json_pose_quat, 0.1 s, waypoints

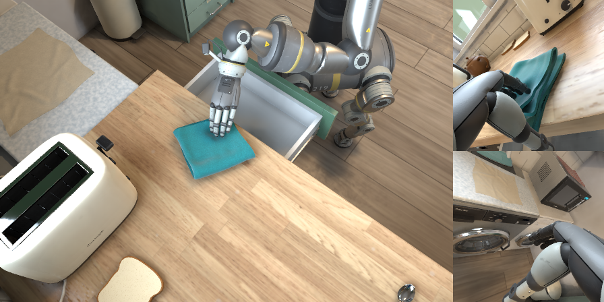R 550 22 1115, 1 0 -100, 100 0 1, 81, tips 13 -10 103, 18 89 104, 3 89 105, -11 90 102, -24 88 86. L 483 498 925, 8 19 -98, -37 -90 -21, 81, tips 13 10 103, 18 -80 107, 4 -89 106, -11 -89 102, -23 -87 86. Camera 481 965 1696, -1 -43 -90, -99 9 -4
{"right": {"position": [0.550, 0.022, 1.115], "rotation": [0.001, 0.707, 0.707, 0.003], "gripper": 0.081, "thumb": [0.013, -0.010, 0.103], "index": [0.018, 0.089, 0.104], "middle": [0.003, 0.089, 0.105], "ring": [-0.011, 0.090, 0.102], "little": [-0.024, 0.088, 0.086]}, "left": {"position": [0.483, 0.498, 0.925], "rotation": [0.102, -0.976, 0.193, -0.023], "gripper": 0.081, "thumb": [0.013, 0.010, 0.103], "index": [0.018, -0.080, 0.107], "middle": [0.004, -0.089, 0.106], "ring": [-0.011, -0.089, 0.102], "little": [-0.023, -0.087, 0.086]}}

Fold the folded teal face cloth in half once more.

{"right": {"position": [0.549, 0.022, 1.115], "rotation": [0.000, 0.707, 0.707, 0.000]}, "left": {"position": [0.485, 0.506, 0.923], "rotation": [0.106, -0.976, 0.188, -0.022], "gripper": 0.080, "index": [0.018, -0.078, 0.106], "middle": [0.003, -0.089, 0.105]}}
